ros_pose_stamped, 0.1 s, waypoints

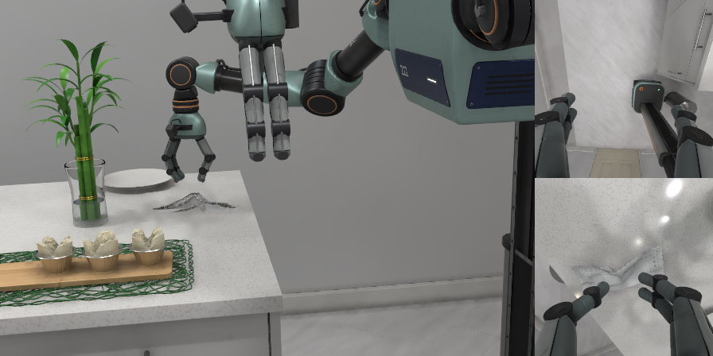R 487 -561 1002, 1 1 -100, 90 -44 0, 39, tips 0 -29 145, 12 28 147, -12 28 147. L 411 361 1274, 0 0 -100, 0 -100 0, 126, tips 0 75 145, 12 -74 147, -12 -74 147. Camera 485 1097 1415, -10 -96 -25, -99 12 -4
right_pose: {position: {x: 0.4869, y: -0.5613, z: 1.0024}, orientation: {x: -0.848, y: -0.530, z: -0.004, w: 0.001}}
right_gripper: {position: 0.0391}
right_thumb: {thumb_x: 0.0000, thumb_y: -0.0285, thumb_z: 0.1455}
right_index: {index_x: 0.0115, index_y: 0.0277, index_z: 0.1468}
right_middle: {middle_x: -0.0115, middle_y: 0.0276, middle_z: 0.1468}
left_pose: {position: {x: 0.4111, y: 0.3607, z: 1.2740}, orientation: {x: -1.000, y: 0.000, z: 0.001, w: 0.000}}
left_gripper: {position: 0.1261}
left_thumb: {thumb_x: 0.0000, thumb_y: 0.0751, thumb_z: 0.1454}
left_index: {index_x: 0.0115, index_y: -0.0741, index_z: 0.1465}
left_middle: {middle_x: -0.0115, middle_y: -0.0741, middle_z: 0.1465}

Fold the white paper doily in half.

right_pose: {position: {x: 0.4845, y: -0.5710, z: 0.9853}, orientation: {x: -0.825, y: -0.562, z: 0.031, w: 0.045}}
right_gripper: {position: 0.0311}
right_thumb: {thumb_x: 0.0000, thumb_y: -0.0236, thumb_z: 0.1454}
right_index: {index_x: 0.0115, index_y: 0.0227, index_z: 0.1468}
right_middle: {middle_x: -0.0115, middle_y: 0.0226, middle_z: 0.1468}
left_pose: {position: {x: 0.4111, y: 0.3606, z: 1.2738}, orientation: {x: -1.000, y: 0.000, z: 0.000, w: 0.000}}
